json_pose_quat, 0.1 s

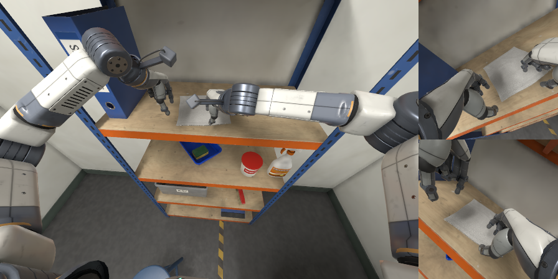R 522 40 1354, 25 22 -94, 92 25 30, 28, tips 15 17 124, 15 76 125, 6 43 74, -10 40 66, -21 39 59. L 504 173 1398, 6 -15 -99, -100 -5 -5, 30, tips 15 -15 124, 16 -76 125, 6 -44 74, -10 -40 66, -22 -39 59. Camera 119 7 1666, 67 6 -74, 8 -100 0
{"right": {"position": [0.522, 0.040, 1.354], "rotation": [0.034, 0.589, 0.790, 0.167], "gripper": 0.028, "thumb": [0.015, 0.017, 0.124], "index": [0.015, 0.076, 0.125], "middle": [0.006, 0.043, 0.074], "ring": [-0.010, 0.040, 0.066], "little": [-0.021, 0.039, 0.059]}, "left": {"position": [0.504, 0.173, 1.398], "rotation": [0.035, 0.720, -0.689, 0.074], "gripper": 0.030, "thumb": [0.015, -0.015, 0.124], "index": [0.016, -0.076, 0.125], "middle": [0.006, -0.044, 0.074], "ring": [-0.010, -0.040, 0.066], "little": [-0.022, -0.039, 0.059]}}

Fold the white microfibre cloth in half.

{"right": {"position": [0.559, 0.023, 1.356], "rotation": [-0.011, 0.601, 0.785, 0.149], "gripper": 0.020, "thumb": [0.015, 0.020, 0.124], "index": [0.015, 0.072, 0.125]}, "left": {"position": [0.538, 0.168, 1.385], "rotation": [0.039, 0.726, -0.682, 0.081], "gripper": 0.015, "thumb": [0.016, -0.028, 0.122], "index": [0.016, -0.063, 0.123], "middle": [0.006, -0.044, 0.072], "ring": [-0.010, -0.040, 0.064], "little": [-0.021, -0.039, 0.058]}}
